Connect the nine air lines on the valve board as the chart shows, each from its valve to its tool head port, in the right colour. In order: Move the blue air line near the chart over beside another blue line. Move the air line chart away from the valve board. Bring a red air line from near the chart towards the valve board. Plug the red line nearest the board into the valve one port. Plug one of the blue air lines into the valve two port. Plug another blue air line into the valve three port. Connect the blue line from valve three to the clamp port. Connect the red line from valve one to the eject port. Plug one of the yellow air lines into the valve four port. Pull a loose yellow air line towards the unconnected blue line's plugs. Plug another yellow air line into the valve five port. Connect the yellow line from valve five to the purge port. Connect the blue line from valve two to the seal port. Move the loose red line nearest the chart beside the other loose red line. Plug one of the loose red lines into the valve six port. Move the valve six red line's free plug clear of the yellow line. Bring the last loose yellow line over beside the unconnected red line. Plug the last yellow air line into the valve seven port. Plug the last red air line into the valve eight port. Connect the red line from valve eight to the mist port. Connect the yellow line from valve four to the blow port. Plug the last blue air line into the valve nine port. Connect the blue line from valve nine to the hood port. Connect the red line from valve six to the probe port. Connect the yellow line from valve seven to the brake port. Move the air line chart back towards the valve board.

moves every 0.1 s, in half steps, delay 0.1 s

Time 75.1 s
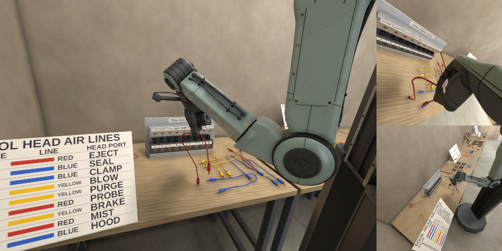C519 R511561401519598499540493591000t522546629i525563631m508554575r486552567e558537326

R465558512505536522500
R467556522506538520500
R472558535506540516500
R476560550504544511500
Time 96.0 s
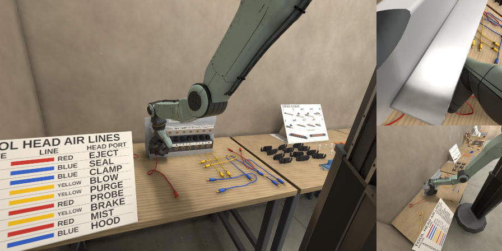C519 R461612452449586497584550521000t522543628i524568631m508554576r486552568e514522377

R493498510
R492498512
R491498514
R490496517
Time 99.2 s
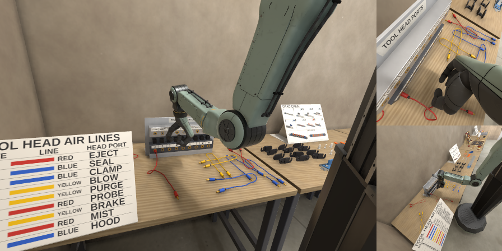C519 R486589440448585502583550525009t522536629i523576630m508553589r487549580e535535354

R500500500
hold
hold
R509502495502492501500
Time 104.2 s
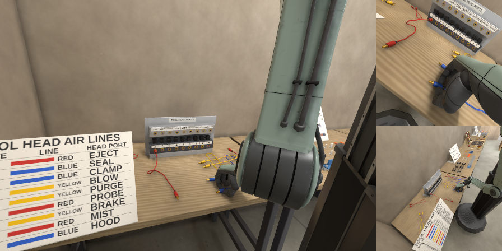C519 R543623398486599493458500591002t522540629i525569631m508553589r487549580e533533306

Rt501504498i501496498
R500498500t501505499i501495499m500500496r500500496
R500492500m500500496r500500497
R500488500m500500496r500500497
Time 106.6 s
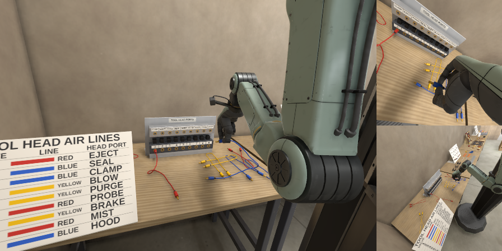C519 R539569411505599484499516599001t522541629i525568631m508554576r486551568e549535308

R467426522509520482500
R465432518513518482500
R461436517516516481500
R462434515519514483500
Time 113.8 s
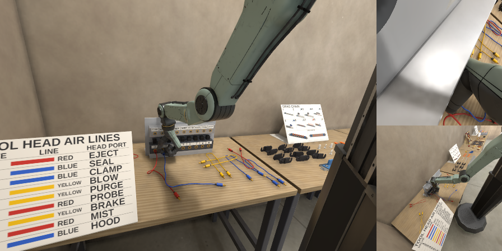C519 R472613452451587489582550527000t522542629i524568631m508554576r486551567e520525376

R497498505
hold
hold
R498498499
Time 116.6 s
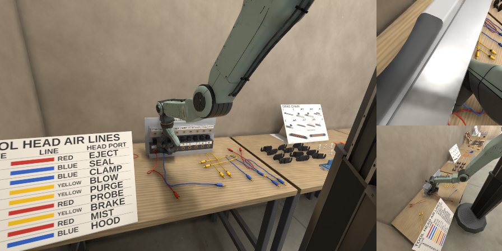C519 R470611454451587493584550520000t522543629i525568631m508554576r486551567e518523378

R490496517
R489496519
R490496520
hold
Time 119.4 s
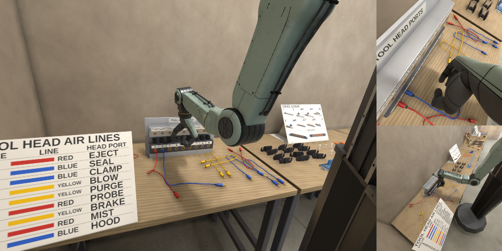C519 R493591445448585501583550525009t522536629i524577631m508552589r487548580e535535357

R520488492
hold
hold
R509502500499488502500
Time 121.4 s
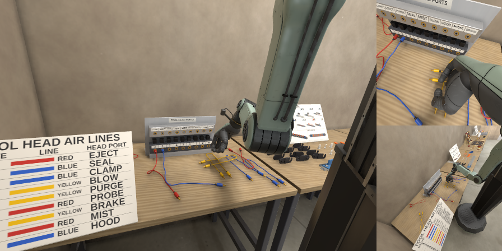C519 R541598435474585455472538588009t522536629i524577631m508552589r487548580e550537350

R557512487512442508500
R557514487514442509500
R556514485514442509500
R556514485514442509500
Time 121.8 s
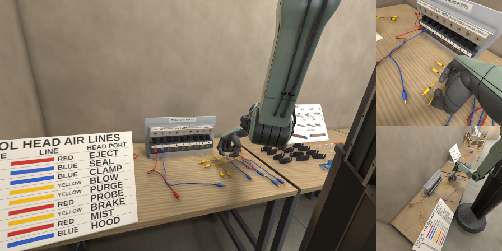C519 R554601433488589456434526571009t522536629i524577631m508552589r487548580e555535358

R553514486516442508500
R551516487516444508500
R551518487514444509500
R548518488514442509500
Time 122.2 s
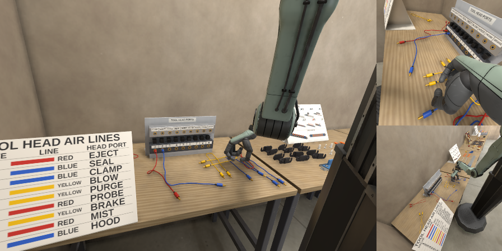C519 R566605430499594465408514538009t522536629i524577631m508552589r487548580e561532365

R542520487515442510500
R535522488514444511500
R529524490514448511500
R521522492514452509500
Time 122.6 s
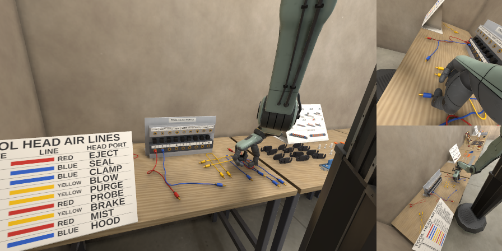C519 R576610427504597477400503496009t522536629i524577631m508552589r487548580e567528373

R511518496511464505500
R504512497505476503500
R501506498
R500502500500498500500
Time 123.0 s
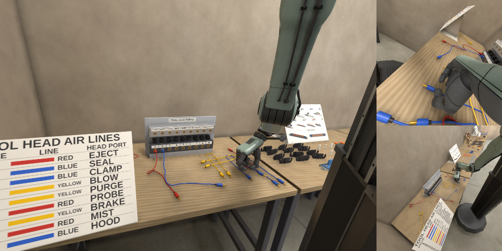C519 R578614427504599484404500472009t522536629i524577631m508552589r487548580e569525377

hold
hold
R503516490
R503530484
R503532488
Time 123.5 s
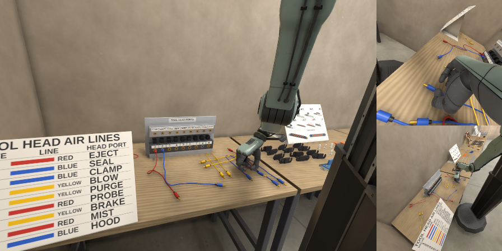C519 R578615426504599484404500472009t522536629i524577631m508552589r487548580e569525378

R503528495503500499500
R501524498
R498520499
hold
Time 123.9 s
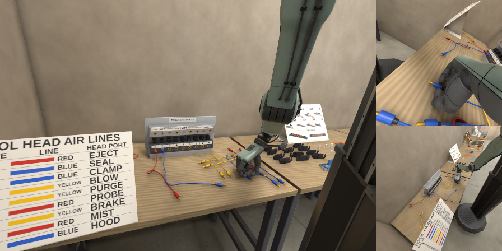C519 R579622424504599485404500472009t522536629i524577631m508552589r487548580e570524379

R500502500
hold
hold
Rt500502500i500496500
Rt500504500i500495500
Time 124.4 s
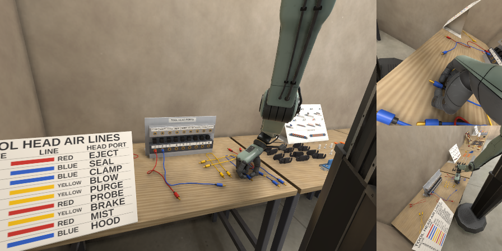C519 R579623424504599485404500472009t522536629i524576631m508552589r487548580e571523380

hold
Ri501495500
Ri501495500
Rt500501500i501495500
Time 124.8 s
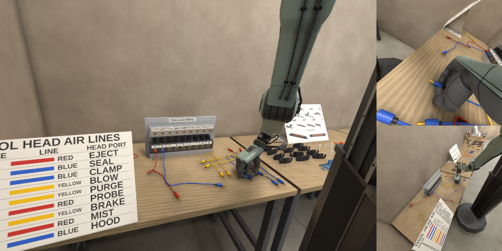C519 R579623424504599485404500472002t522540629i524571631m508552589r487548580e571523380

Rt500499499i500500499
Rt500502498i500498498m500500498r500500498
Rt501504497i501497497m500500496r500500496
hold
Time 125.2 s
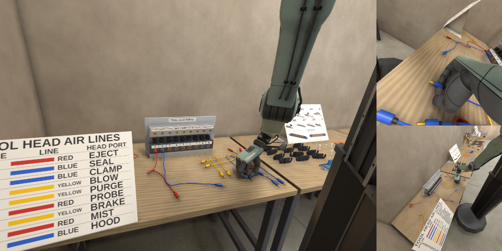C519 R579623424504599485404500472002t522540628i525569630m508552588r487549579e571523380

R500496500t501505499i501495499m500500496r500500496
R500492500i500495499m500500496r500500497
R500486500m500500496r500500497
R500478500t500506499i500494498m500500496r500501497
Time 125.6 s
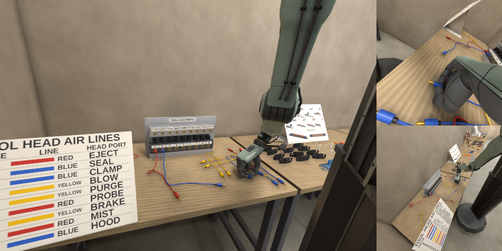C519 R579622424505599485404500472000t523541628i525568630m508552583r487549574e571524380

R498472499m500500496r500501497
R498468499i501494497r500501497
R499470497m500501497r500501497
R500476500
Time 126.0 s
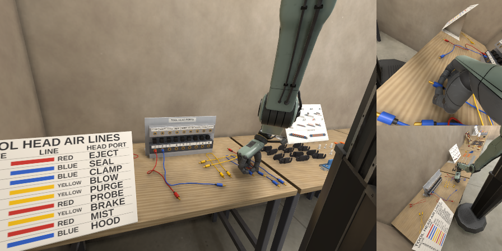C519 R579616424505599486404500472000t522541629i524568631m508552578r487550570e569526376

R500484500
Rt501506497m500501499r500502498
hold
hold
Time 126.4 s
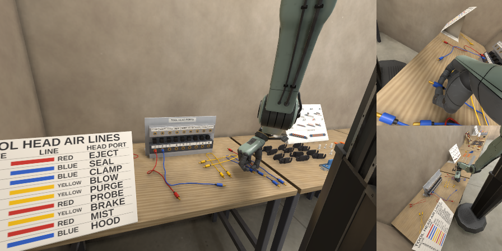C519 R579613424505599485404500472001t522541629i524568631m508554576r487551568e568527374

hold
hold
hold
hold
R497484501504510495500
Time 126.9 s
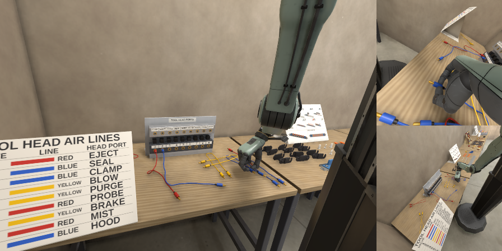C519 R579613424504599485404500472001t522541628i524568631m508554576r487552567e568527374

R494468504511520492500
R490460502513524491500
R490452502514526489500
R491442505514526489500
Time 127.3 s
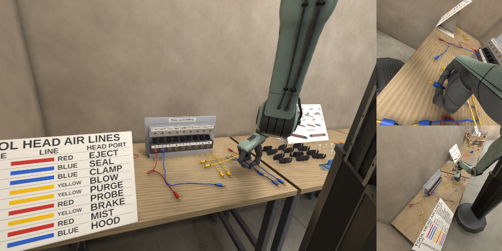C519 R577607425508599491401506484001t522541628i524568631m508554576r487552567e564531366

R492434507515528487500
R495426511513530486500
R495418511514532485500
R497408510517536484500
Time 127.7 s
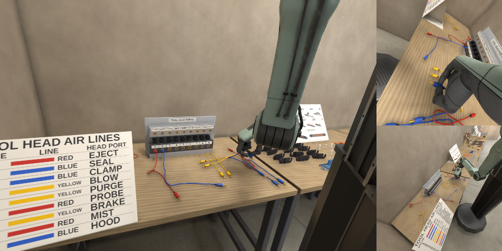C519 R576592427517599499402517507001t522541628i524568631m508554576r487552567e558535354

R498402508516540481500
R505398504515542478500
R512398499516544476500
R517400493517548475500
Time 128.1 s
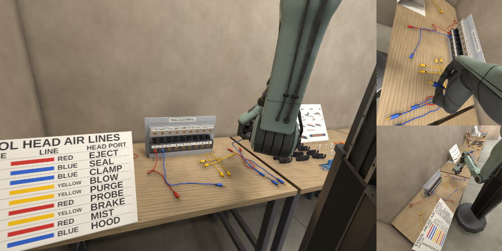C519 R577571429532595504412528538001t522541628i524568631m508554576r487552567e554537347

R521404488517550473500
R522406486518550471500
R521406488519550469500
R515412496519550469500
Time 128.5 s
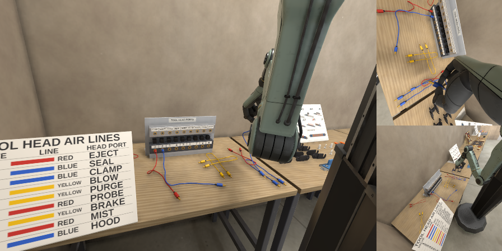C519 R582549427551586501439536570001t522541628i524568631m508554576r487552567e551537343

R507418503518550471500
R499422506520548472500
R488428507522546473500
R475438506524542478500
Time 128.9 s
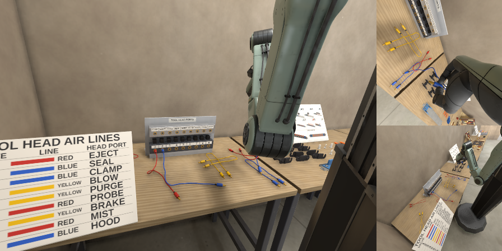C519 R585530426566574490477533592001t522541628i524568631m508554576r487552567e549537347

R463452502525540481500
R454466498526536483500
R445480494528530489500
R438492486529524494500
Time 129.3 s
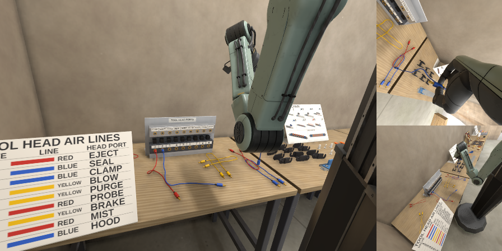C519 R577519426572567482510515598001t522541628i524568631m508554576r487552567e544537351

R431500478532518498500
R424502473533512500500
R423502472532506502500t502505498
R423502472531502504500
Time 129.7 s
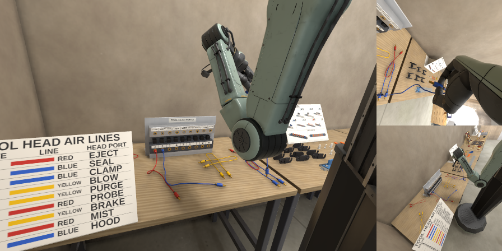C519 R562518422571569489525490596001t522541628i524568631m508554576r487552567e543538342

R423502470531498506500
R424500468530496508500
R425496466529494509500
R425494466530490512500
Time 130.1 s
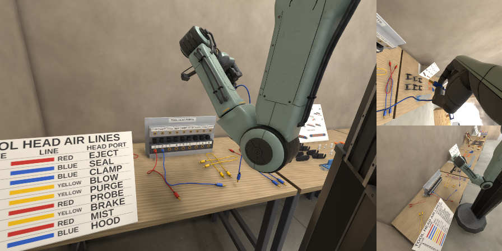C519 R544518416569572508525467591001t523541628i524568631m508554576r487552567e546538334

R425494466529486514500
R423492465528484516500
R422492463527484517500
R423492461526484524500
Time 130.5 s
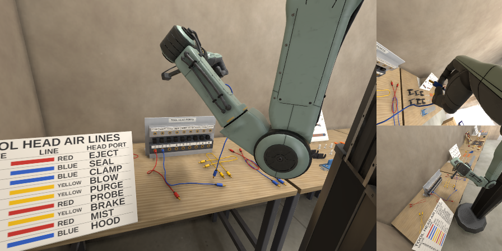C519 R527516410560573532520448583001t523541628i524568631m508554576r487552567e551538331

R426494460525482527500
R431498463519482529500
R440502467514484531500
R450508474509488531500
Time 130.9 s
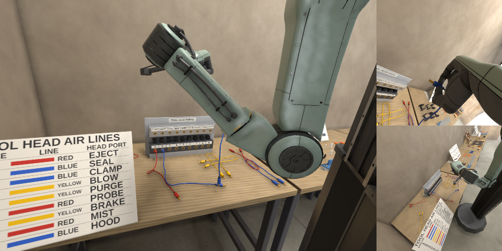C519 R510514402540574554521436574001t523541628i524568631m508554576r487552567e555538332

R459514480504492533500
R468520489500494533500
R476522500496498531500
R481522513491502529500
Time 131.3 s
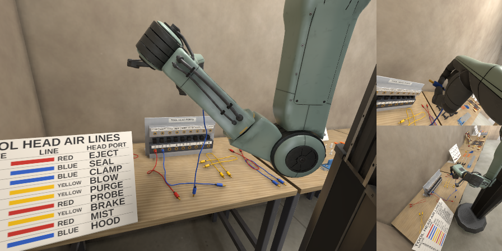C519 R499517397517578560532438572001t523541628i524568631m508554576r487552567e556538333

R482524529486506529500
R480526546483508527500
R479528563482510524500
R477530576480514524500
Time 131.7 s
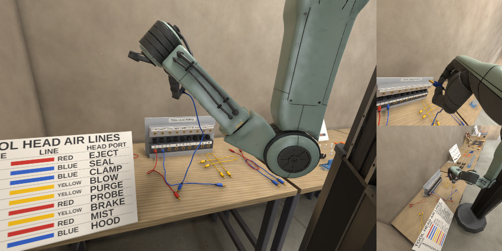C519 R494523403501585552547454575001t523541628i524568631m508554576r487552567e552538332

R473534585479514521500
R472540591478514518500
R469548596479512516500
R470558599479512516500
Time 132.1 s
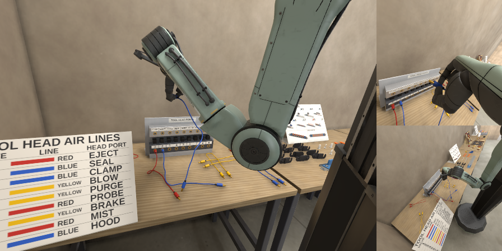C519 R488531421491592538561475575001t523541628i524568631m508554576r487552567e538537339

R473568593480512515500
R478576583481510513500
R487582560481510511500
R497586539482508509500
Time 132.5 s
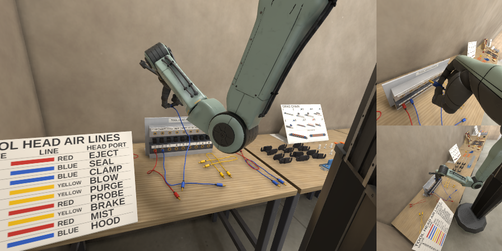C519 R481546440483596523569495572001t523541628i524568631m508554576r487552567e528535351

R508588515483506507500
R517586497484506506500
R519574487487506505500
R520558485487506505500
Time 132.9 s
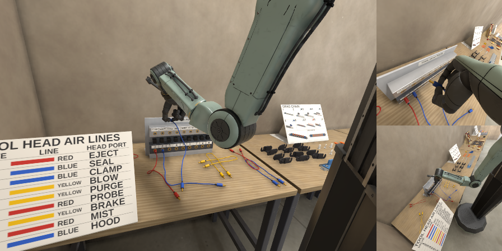C519 R482566445479597511574509567001t523541628i524568631m508554576r487552567e529534353

R516540485487506505500
R512526488489506504500
R507514495
hold
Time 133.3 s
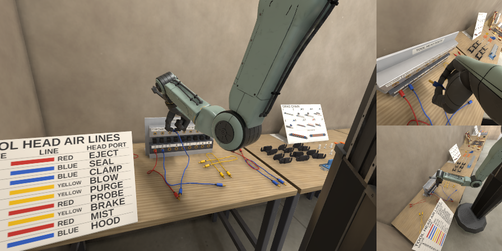C519 R486576441475597503576518562001t523541628i524568631m508554576r487552567e532535352

Rt499505498
hold
hold
hold
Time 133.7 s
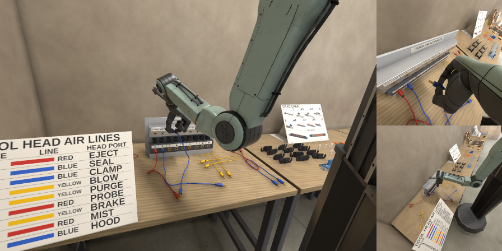C519 R486576441475597502576518562001t522541628i524568631m508554576r487552567e532535352

hold
R498514504496504503500
R497534507495510506500
R495554515490518511500
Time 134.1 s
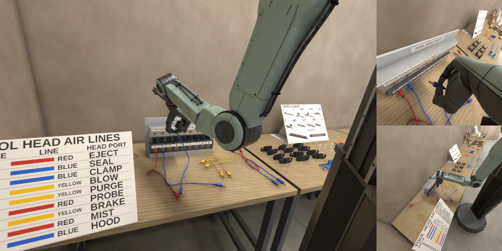C519 R486577441475597502577519561001t522541628i524568631m508554576r487552567e532535353

R495570520487524514500
R494582522485526517500
R493588523484528519500
R494586526484530519500
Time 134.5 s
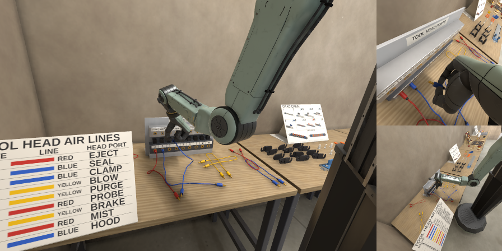C519 R484593445465594498583532545001t522541628i524568631m508554576r487552567e530533358

R495578524485530517500
R494558522489524514500
R494538522493518510500
R496518518496510505500
